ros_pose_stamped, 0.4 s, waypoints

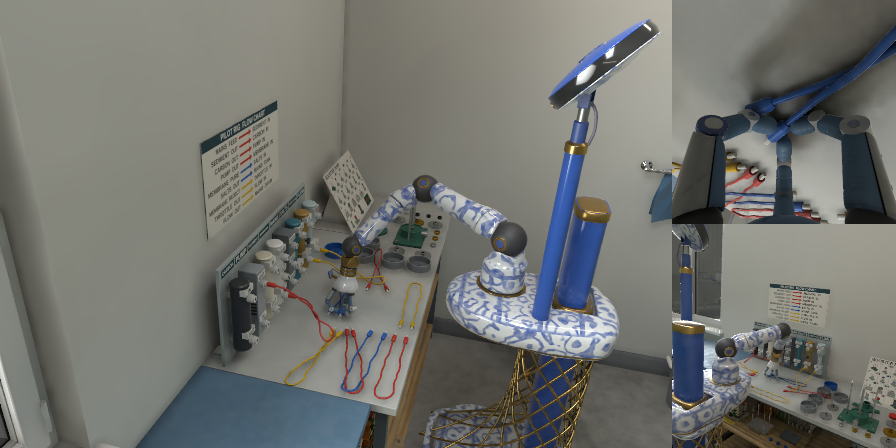R 587 69 3, 7 22 -97, -91 -39 -16, 18, tips 0 -18 132, 14 8 132, -14 9 133. Base. Camera 151 1716 1158, 25 -87 -43, -96 -28 2
pose: {position: {x: 0.5874, y: 0.0691, z: 0.0028}, orientation: {x: -0.834, y: 0.540, z: 0.028, w: 0.111}}
gripper: {position: 0.0181}
thumb: {thumb_x: 0.0000, thumb_y: -0.0177, thumb_z: 0.1323}
index: {index_x: 0.0143, index_y: 0.0085, index_z: 0.1319}
middle: {middle_x: -0.0145, middle_y: 0.0085, middle_z: 0.1328}
base: {forward: 0.0000, left: 0.0000, turn_left: 0.000}

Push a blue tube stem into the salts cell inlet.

pose: {position: {x: 0.5868, y: 0.0682, z: -0.0035}, orientation: {x: -0.834, y: 0.541, z: 0.032, w: 0.107}}
gripper: {position: 0.0000}
thumb: {thumb_x: 0.0000, thumb_y: -0.0008, thumb_z: 0.1204}
index: {index_x: -0.0070, index_y: -0.0039, index_z: 0.1137}
middle: {middle_x: 0.0074, middle_y: -0.0046, middle_z: 0.1130}
base: {forward: 0.0002, left: 0.0001, turn_left: 0.000}
